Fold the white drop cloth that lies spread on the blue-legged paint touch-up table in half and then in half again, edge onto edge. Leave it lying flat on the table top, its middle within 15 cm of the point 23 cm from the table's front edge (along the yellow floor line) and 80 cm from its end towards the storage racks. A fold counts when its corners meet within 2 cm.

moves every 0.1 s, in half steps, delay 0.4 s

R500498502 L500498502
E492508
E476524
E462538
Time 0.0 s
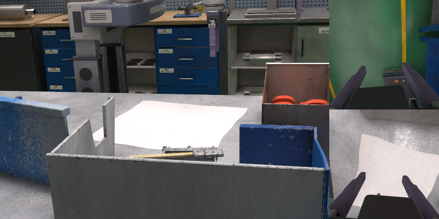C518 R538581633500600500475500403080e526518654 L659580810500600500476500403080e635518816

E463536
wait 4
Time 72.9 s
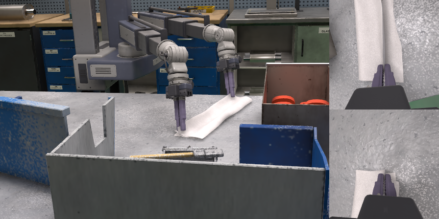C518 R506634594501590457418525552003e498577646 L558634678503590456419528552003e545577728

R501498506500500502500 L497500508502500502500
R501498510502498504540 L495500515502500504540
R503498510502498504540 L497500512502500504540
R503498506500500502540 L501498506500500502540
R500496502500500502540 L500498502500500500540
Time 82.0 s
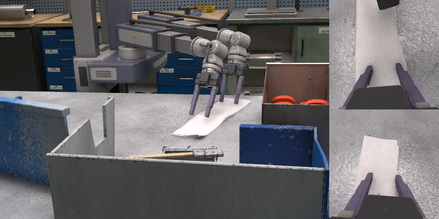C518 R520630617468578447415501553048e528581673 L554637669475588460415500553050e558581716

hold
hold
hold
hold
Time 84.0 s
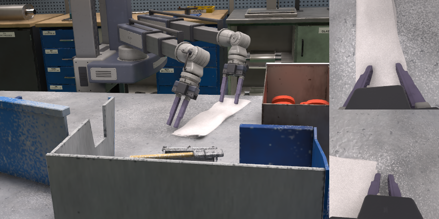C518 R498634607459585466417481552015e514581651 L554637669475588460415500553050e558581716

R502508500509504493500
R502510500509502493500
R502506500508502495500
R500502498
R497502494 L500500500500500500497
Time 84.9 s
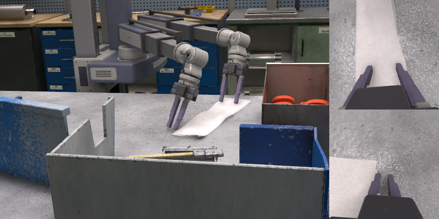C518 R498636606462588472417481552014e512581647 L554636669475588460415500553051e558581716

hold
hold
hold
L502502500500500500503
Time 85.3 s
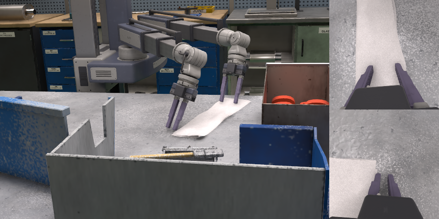C518 R497636605462588472417481552014e511581645 L554636669475588460415500553048e558581716

hold
L502502498502500498500
R495500494
R495500492 L500502498
R493502489 L500502500502500500500
R493500489
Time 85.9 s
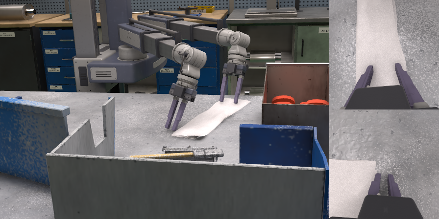C518 R497636604462588472417481552014e511581645 L554636670475588460415500553048e558581716

R493500489
R495500490
hold
hold
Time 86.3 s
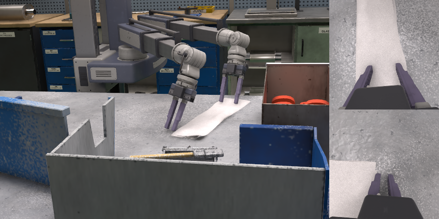C518 R496636604462588472417481552015e511581644 L554637669476589461415500553050e557581715

hold
R496490496493498507500 L502500498
R500482500485496510509 L502500498500500500500
R514478503479496506500
R533482505476498496517 L502498500
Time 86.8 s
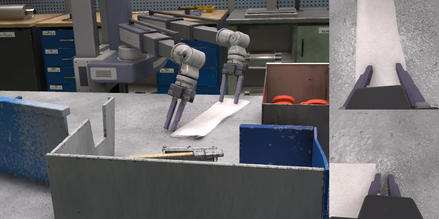C518 R496636603462588472417481552014e510581643 L554637669476589461415500553050e557581715

R543486506477498490500
R549490505479498486510 L502498500500500500500
R551492507485500487500
R551496509489500489507
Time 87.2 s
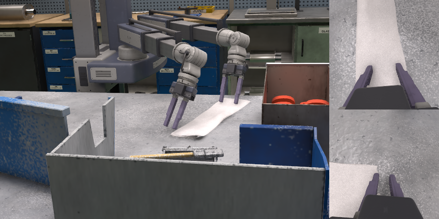C518 R497634603461584462416484552026e512581648 L554637669476589461415500553050e557581716

R549500511497500494500
R546506514504500496500
R535514513509500493500
R521520510515500490500 L500500500
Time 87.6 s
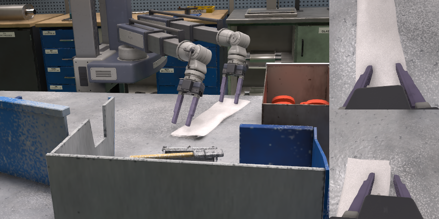C518 R507632604468581452415498553045e515581656 L554637669475589461415500553050e558581716

R511518505515500490500
R504514504511500493503
hold
hold
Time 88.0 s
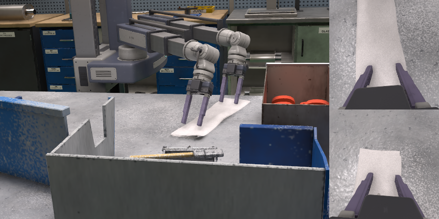C518 R515634606472584455415500553047e521581657 L554637669475589461415500553050e558581716

hold
R502500500
hold
hold
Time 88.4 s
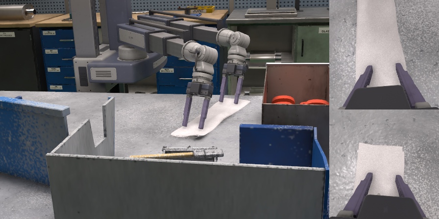C518 R516636606475588460415500553050e520581654 L554637669476589461415500553050e558581716

R485500508502502500500 L490500501502504500500
R463500516502506500500 L478500504502508500500
R438500524502512500500 L464500506502512500500
R426500527500516500500 L456500506502516500500
R424500528500516500500 L456500506502516500500
R436500524502512500500 L460500506500514500500
R461500516502508500500 L474500503
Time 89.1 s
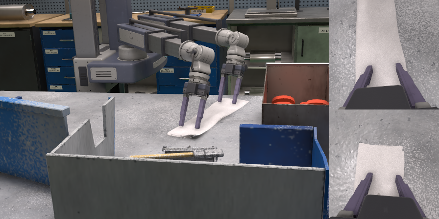C518 R511637608475589461417501555050e517581655 L552637670474589462417500556050e556581716

R483500508
hold
hold
hold
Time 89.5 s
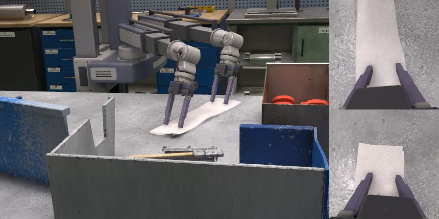C518 R498637613472589464422501563050e507581659 L544637671471589464423500563050e552581716

R475500509502504500500 L486500501502504500500
R450500519502510500500 L470500503502510500500
R425500530502516500500 L454500505502516500500
R413500535500518500500 L444500506500518500500
R405500540500520500500 L440500504500518500500
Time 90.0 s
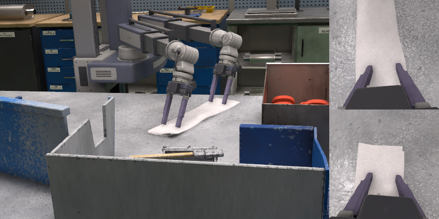C518 R497637614471589464423501563050e506581659 L544637671471589464423500564050e551581715

R404500542502520500500 L436500504502520500500
R404500542502520500500 L438500504502520500500
R404500542502520500500 L436500502502520500500
R404500544502520500500 L436500502500520500500
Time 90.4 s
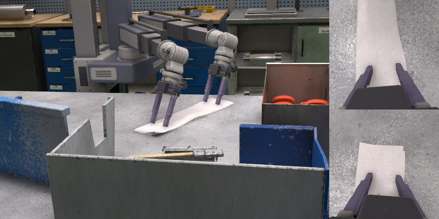C518 R485637619468589466428501570050e497581663 L536637672468589467429500570050e546581715

R404500544502520500500 L434500503500520500500
R406500544502520500500 L434500503500520500500
R406500546502520500500 L432500501502520500500
R406500546502520500500 L432500499502520500500
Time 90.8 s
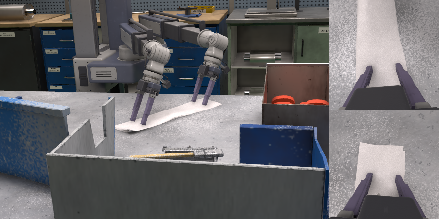C518 R466637627464589471438501579050e483581669 L524637673464589472438500579050e538581713

R406500546502522500500 L432500499500520500500
R406500546500522500500 L430500499500520500500
R408500547500520500500 L428500501500520500500
R408500547502520500500 L430500499500520500500
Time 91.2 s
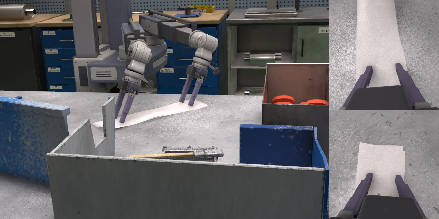C518 R448637635461589476449501586050e470581675 L512637673460589477450500586050e528581711

R408500547502520500500 L428500499500520500500
R410500547502520500500 L425500497500520500500
R414500547502520500500 L425500497502520500500
R424500542502518500500 L436500498502518500500
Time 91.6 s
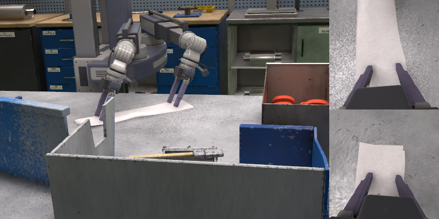C518 R430637644458589481461501592050e457581681 L499637673458589482462500592050e519581708

R439500532500514500500 L449500497500514500500
R462500520500508500500 L468500499
hold
R494500503502502500500
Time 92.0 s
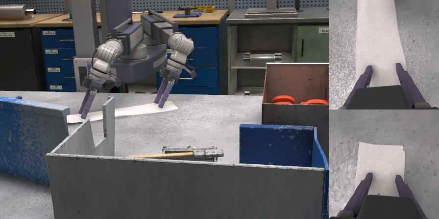C518 R413637653456589487474501597050e445581685 L484637673456589488474500597050e508581705

hold
hold
hold
L498486498497500512500
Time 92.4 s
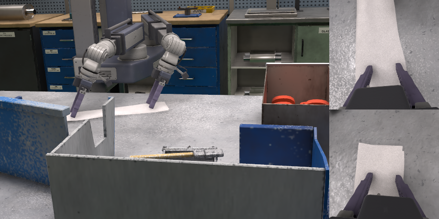C518 R406637657455589490480501598050e439581688 L478637673455589491480500598050e502581703

R494500503500502500500 L500470498494500525500
R479498508500506500500 L508460501493500533497
R458498518502512500500 L517460504495500531500
R436498526502516500500 L533466507496500522500
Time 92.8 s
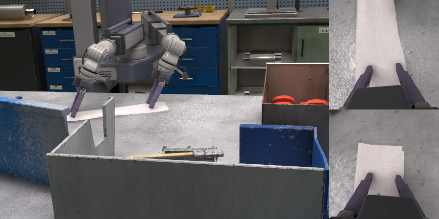C518 R406637657455589490480501598050e439581688 L478636673454589491480500598050e502581703

R423498534500520500500 L545476508497500514500
R415498537500520500500 L555488511
R415498539502520500500 L558494512
R419498536502518500500 L556498513
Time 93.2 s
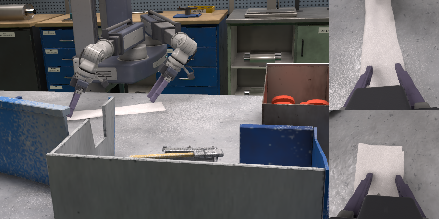C518 R401637659454588493485500599050e437581688 L480629673437577487480500598048e512581705

R423500534500516500500 L551498511500500500500
R437500528500512500500 L539498508500500500503
R450498523502510500500 L531498505
R471498513 L514498503
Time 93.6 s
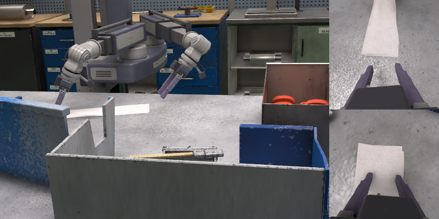C518 R385637666454589499498500600050e426581690 L491627675434574487480500598048e523581707

hold
hold
R496500502
hold
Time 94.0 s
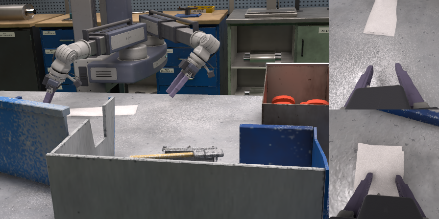C518 R374637671454589503506500600050e416581691 L498627677434574486480500598049e531581709

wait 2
L502498500
hold
R498498502
R498490502e498492500 L500490500e500492500
R498476502e496478500 L500476500e500478500
R498458502e498462500 L500458502e502462500
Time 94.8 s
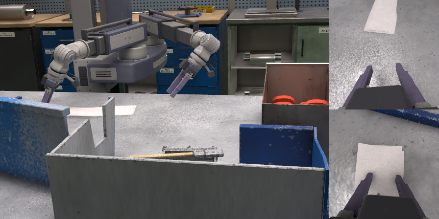C518 R373637671454589503506500600050e414581691 L498627677434574487480500598051e531581709

R500442502e504452500 L502442504e504452500
R500434502e506450499 L502434504e508450499
R502434502e508452501 L502436502e506452499
R502438502e504452502 L500440500e504452498
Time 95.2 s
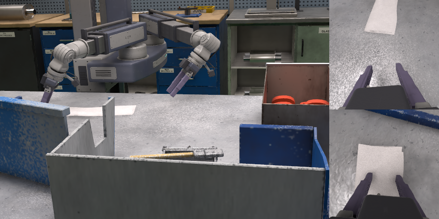C518 R373635671454589503506500600050e414579691 L498626676434574487480500598051e531579709

R502440502e502452500 L500442500e502452496
R500442500e500452500 L500444502e500452498
R500446502e498452500 L502448502e500452498
R502456502e494456501 L502458502e496456496
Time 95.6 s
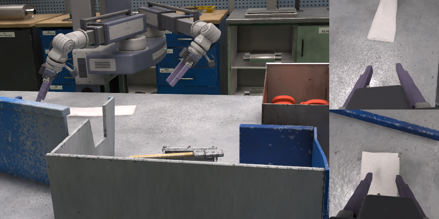C518 R373625671452588503506500600050e415569691 L498615677433573486480500598051e532569709

R502474502e496474500 Le496474496
hold
hold
hold
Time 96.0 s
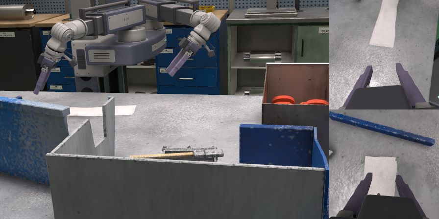C518 R373615671453588503506500600050e415559691 L498605677433573486480500598051e532559709

hold
hold
hold
hold
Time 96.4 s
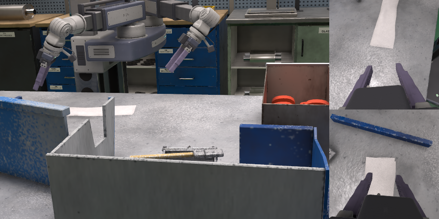C518 R373612671454589503506500600050e414556691 L498603676434574487480500598051e531556709

hold
hold
hold
hold
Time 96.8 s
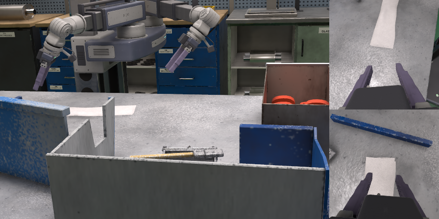C518 R373612671454589503506500600050e414556691 L498603677434574487480500598051e531556709

hold
hold
hold
hold
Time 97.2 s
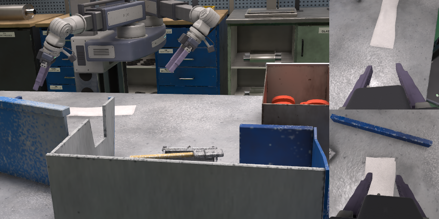C518 R373612671454589503506500600050e414556691 L498603677434574487480500598051e531556709

done
